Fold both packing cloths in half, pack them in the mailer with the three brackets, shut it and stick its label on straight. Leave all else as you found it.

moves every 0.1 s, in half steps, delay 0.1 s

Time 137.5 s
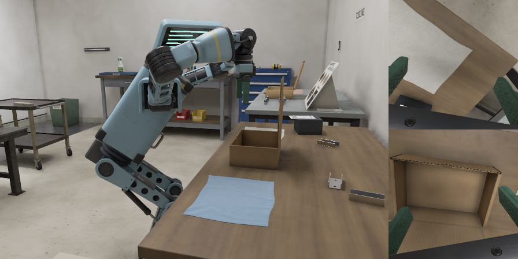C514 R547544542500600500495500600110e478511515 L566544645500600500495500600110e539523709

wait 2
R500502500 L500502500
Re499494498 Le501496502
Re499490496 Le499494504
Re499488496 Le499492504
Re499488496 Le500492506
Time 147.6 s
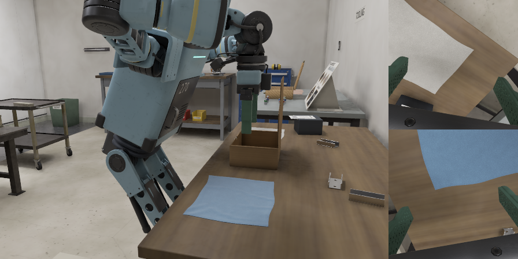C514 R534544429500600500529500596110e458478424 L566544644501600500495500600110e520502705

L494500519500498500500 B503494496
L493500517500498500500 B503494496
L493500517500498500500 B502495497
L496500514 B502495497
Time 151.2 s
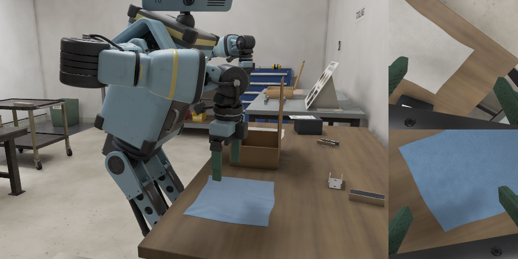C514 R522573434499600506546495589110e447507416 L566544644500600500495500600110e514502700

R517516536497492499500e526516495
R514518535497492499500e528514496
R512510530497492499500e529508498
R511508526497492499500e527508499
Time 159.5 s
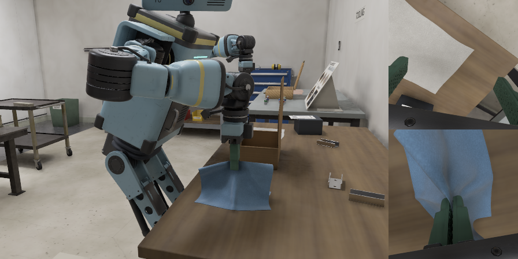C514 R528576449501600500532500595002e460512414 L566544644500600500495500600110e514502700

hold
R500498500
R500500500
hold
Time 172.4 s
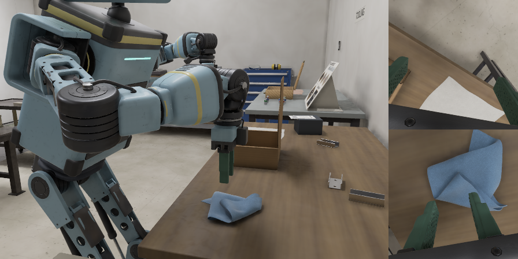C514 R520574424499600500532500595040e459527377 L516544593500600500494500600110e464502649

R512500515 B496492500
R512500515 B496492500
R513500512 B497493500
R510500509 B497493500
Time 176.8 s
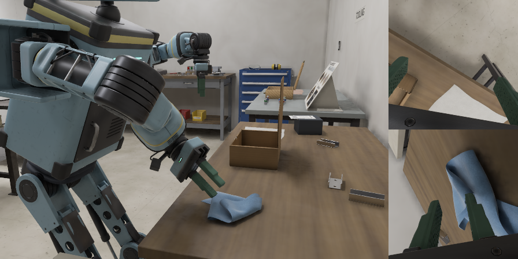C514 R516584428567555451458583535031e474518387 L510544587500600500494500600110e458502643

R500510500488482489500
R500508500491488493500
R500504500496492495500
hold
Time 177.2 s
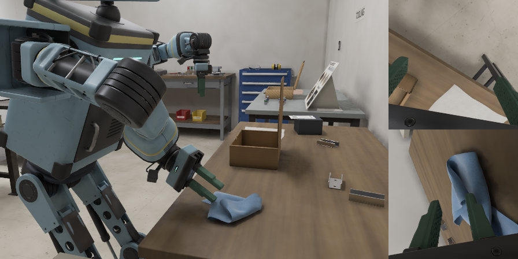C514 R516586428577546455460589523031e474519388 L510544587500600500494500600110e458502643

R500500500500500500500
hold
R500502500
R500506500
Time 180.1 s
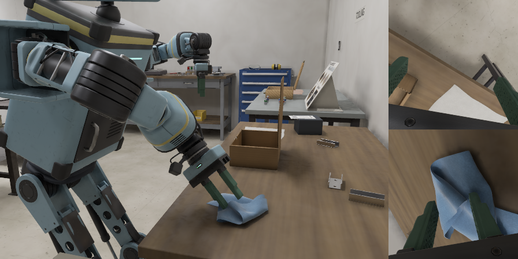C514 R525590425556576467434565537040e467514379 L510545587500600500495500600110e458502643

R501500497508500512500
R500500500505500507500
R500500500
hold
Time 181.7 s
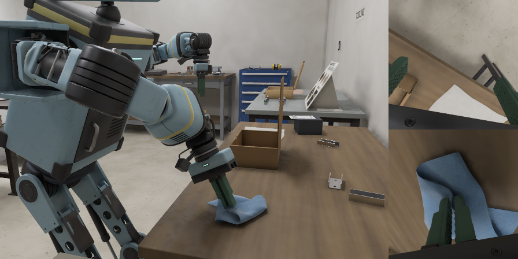C514 R523593426541588476424547544003e466513377 L510544587500600500494500600110e458502643

R495504504
hold
hold
hold
R506486498504502505500e502482499
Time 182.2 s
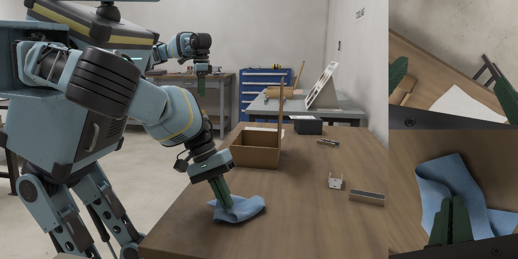C514 R522593426541588476424547544002e466514378 L510544587500600500494500600110e458502643

R511472496508502512500
R517456494511504519500
R521448493515506524500
R523442492516506526500
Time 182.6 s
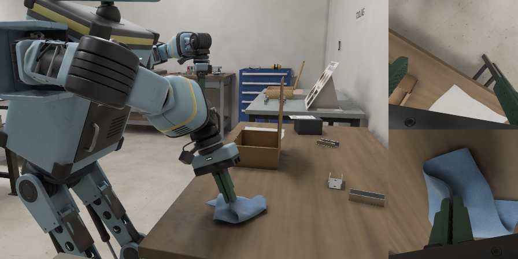C514 R524588426533592480421538548002e466509377 L510544587500600500495500600110e458502643

R525442493515506524500
R528440496515514518500
R533442497512522515500
R536446500510524511500e521476522
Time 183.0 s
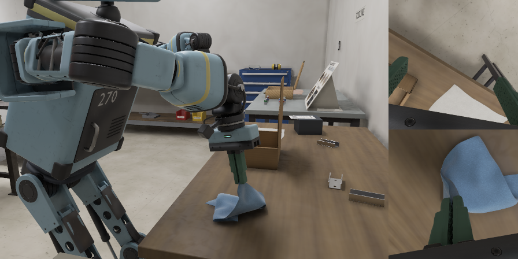C514 R530575424516598490420519557002e467502378 L510544587500600500494500600110e458502643

R539448503510524511500e524476527
R540446505510526509500
R538448506508526510500
R538442506508524510500
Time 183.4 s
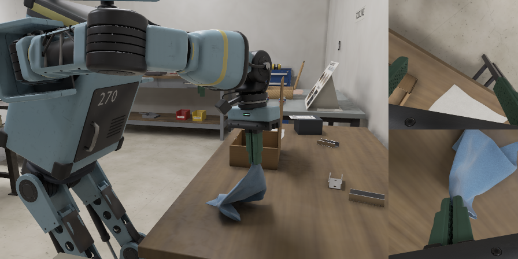C514 R538563424506600496431507572002e472498383 L510545587500600500494500600110e458502643

R535440505507524508500
R532440508503526503500
R529440511500526500500
R528438514500524500500e516466535
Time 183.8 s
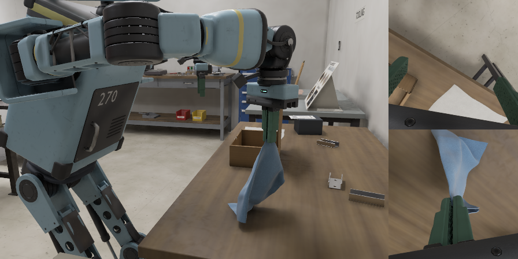C514 R546550426500600500445500584002e477494390 L510544587500600500495500600110e458502643

R525440512500524500500
R520452510500518500500
R513468508500512500500
R508484504
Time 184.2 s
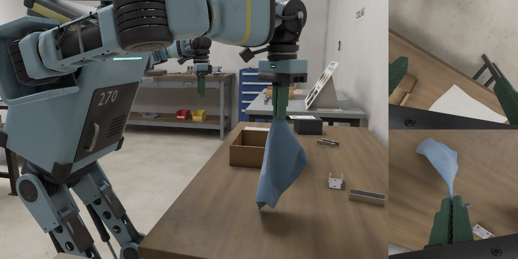C514 R551538428500600500460500591002e480488397 L510544587500600500494500600110e458502643

R503494501500502500500
hold
hold
hold
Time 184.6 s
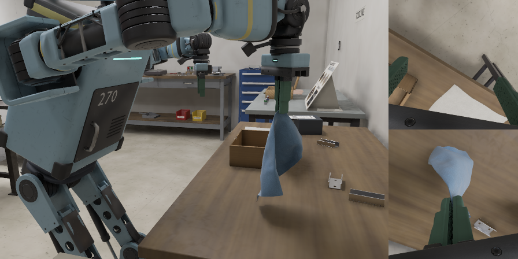C514 R552536429500600500462500593002e481487399 L510544587500600500495500600110e458502643

hold
hold
hold
hold
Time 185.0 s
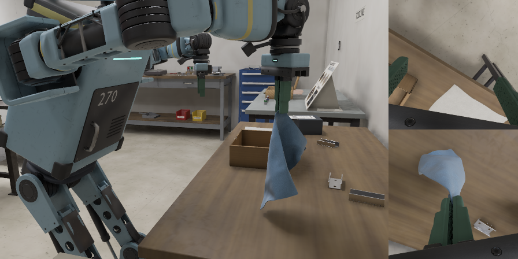C514 R552536429500600500462500593002e481487399 L510544587500600500494500600110e458502643

hold
hold
hold
hold
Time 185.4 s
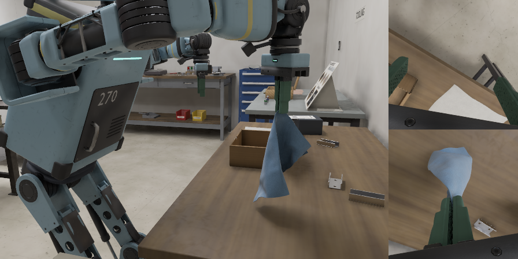C514 R552536429500600500462500593002e481487399 L510544587500600500494500600110e458502643

hold
hold
hold
hold
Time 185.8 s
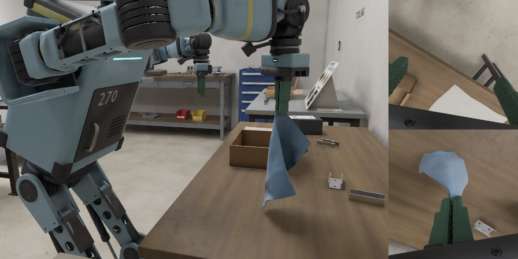C514 R552536429500600500462500593002e481487399 L510544587500600500494500600110e458502643

hold
hold
hold
hold
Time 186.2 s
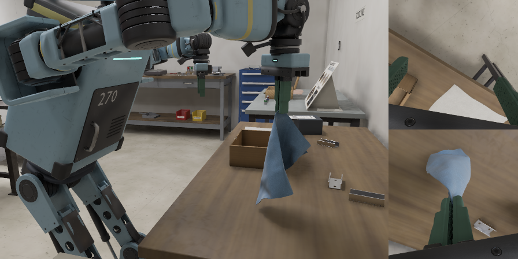C514 R552536429500600500462500593002e481487399 L510544587500600500494500600110e458502643

hold
hold
hold
hold
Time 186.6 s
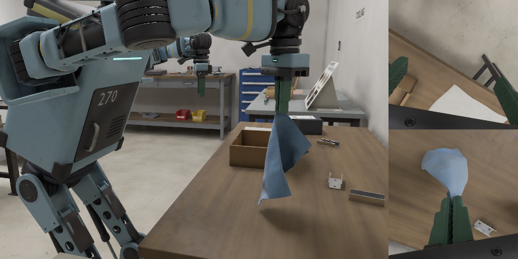C514 R552536429500600500462500593002e481487399 L510544587500600500494500600110e458502643

hold
hold
hold
hold
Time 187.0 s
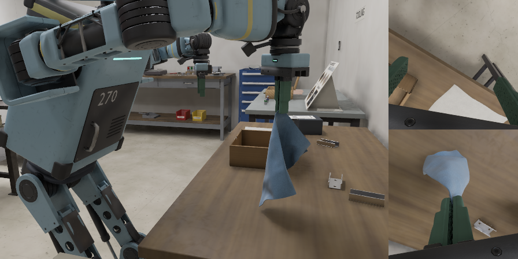C514 R552536429500600500462500593002e481487399 L510544587500600500494500600110e458502643

hold
hold
hold
hold
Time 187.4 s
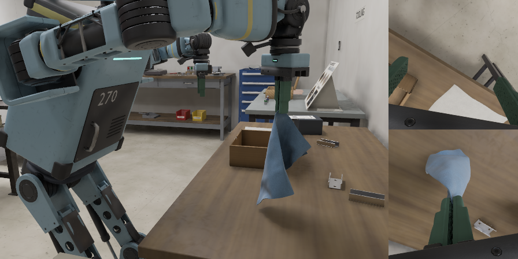C514 R552536429500600500462500593002e481487399 L510544587500600500494500600110e458502643

hold
hold
hold
hold
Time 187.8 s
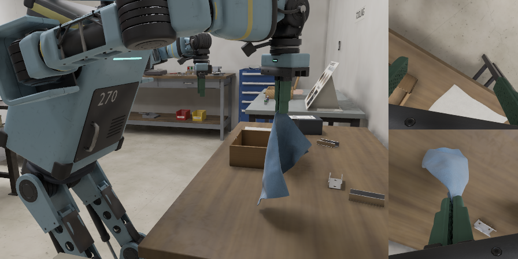C514 R552536429500600500462500593002e481487399 L510544587500600500494500600110e458502643

hold
hold
hold
hold
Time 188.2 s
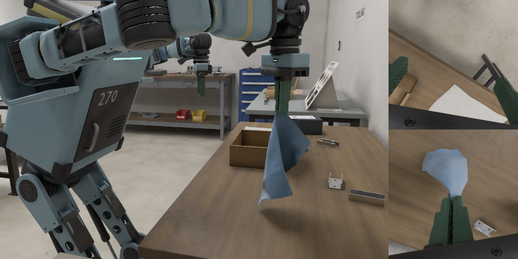C514 R552536429500600500462500593002e481487399 L510544587500600500494500600110e458502643

hold
hold
hold
hold
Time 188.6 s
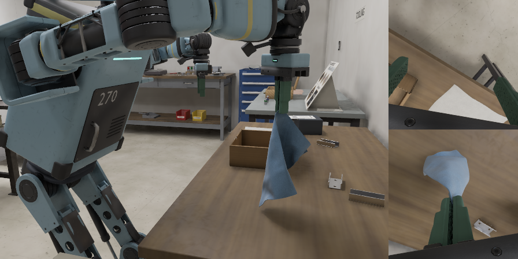C514 R552536429500600500462500593002e481487399 L510544587500600500494500600110e458502643

hold
R504502488500506500500
R510504475500512500500
R515510469500522500500
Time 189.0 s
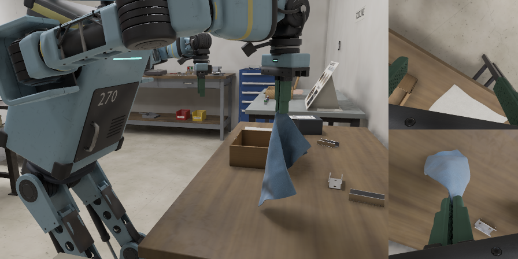C514 R552536428500600500464500593002e481487399 L510544587500600500494500600110e458502643

R512514475497528499500
R504522492493524498500
R494526513488518496500
R485526531486510496500
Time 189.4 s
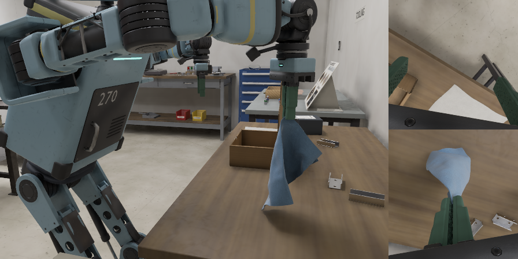C514 R554539423500600498480502598002e481489399 L510544587500600500494500600110e458502643

R482524538487504498500e501490508
R480526541489502498500e507492513
R480528541489502498500
R482530540489502500500
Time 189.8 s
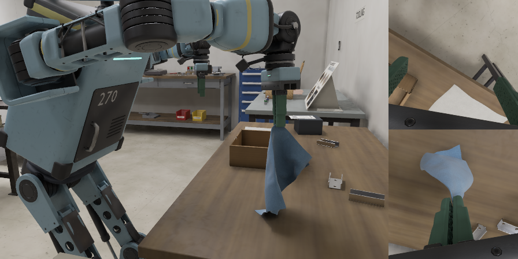C514 R551545431502599488485512598002e482488400 L510544587500600500494500600110e458502643

R486532539489502500500
R489534540487500498500
R489534540487500498500
R488536538489500498500
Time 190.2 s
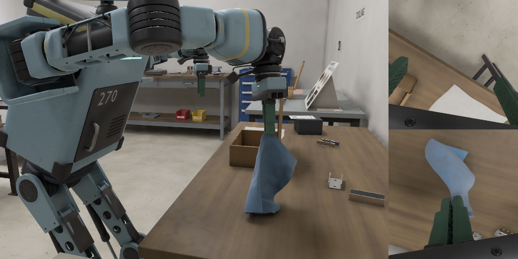C514 R548552439503598479486521597002e485490405 L510544587500600500494500600110e458502643

R487538534489500498500
R488540534489500498500
R493536534489500500500
R495530527491500499500e511506532
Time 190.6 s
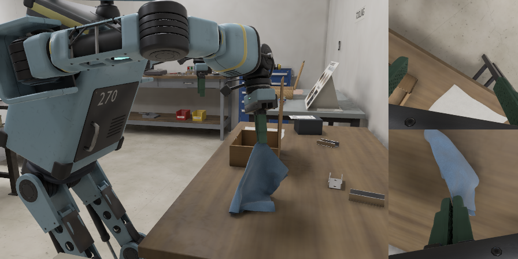C514 R545560447505595471487530595002e488493411 L510544587500600500494500600110e458502643

R496522520
R500510511497500499500
hold
R500500500
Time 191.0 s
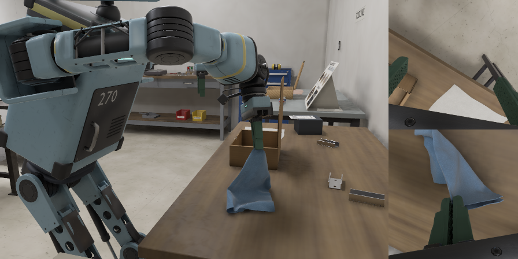C514 R544565452505594466487534593002e490494416 L510544587500600500495500600110e458502643

hold
hold
hold
hold
